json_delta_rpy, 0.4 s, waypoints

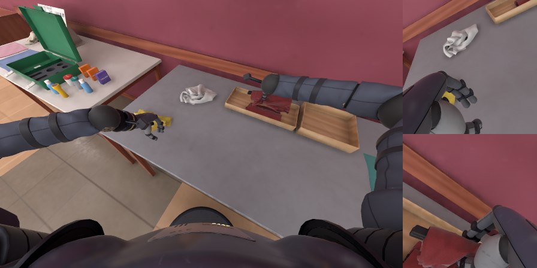R 694 -335 141, 26 -19 -95, 78 -53 32, 16, tips 14 22 125, 26 52 126, 6 53 127, -10 43 56, -22 42 51. L 457 186 117, -6 -17 -98, -95 31 0, 25, tips 15 -27 124, 23 -67 125, 6 -67 125, -10 -40 66, -21 -39 60. Base. Head 0 54. Camera 123 0 583, 58 0 -81, 0 -100 0

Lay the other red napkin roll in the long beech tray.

{"right": {"position": {"x": 111.2, "y": -74.5, "z": -25.3}, "rotation": {"roll": -5.3, "pitch": -8.5, "yaw": -0.5}, "grip": 0.01, "thumb": {"thumb_x": 3.0, "thumb_y": 21.2, "thumb_z": -5.0}, "index": {"index_x": -3.6, "index_y": -9.8, "index_z": -3.7}, "middle": {"middle_x": -0.9, "middle_y": -10.0, "middle_z": -5.0}, "ring": {"ring_x": -0.1, "ring_y": 0.3, "ring_z": -0.1}, "little": {"little_x": 0.5, "little_y": -0.3, "little_z": 0.4}}, "left": {"position": {"x": -0.3, "y": 0.1, "z": 0.2}, "thumb": {"thumb_x": 0.0, "thumb_y": -0.2, "thumb_z": 0.1}, "index": {"index_x": 0.0, "index_y": -0.1, "index_z": 0.0}, "middle": {"middle_x": 0.8, "middle_y": -0.1, "middle_z": 0.1}, "ring": {"ring_x": 0.0, "ring_y": -0.1, "ring_z": -0.3}, "little": {"little_x": 0.6, "little_y": 0.2, "little_z": -0.3}}}
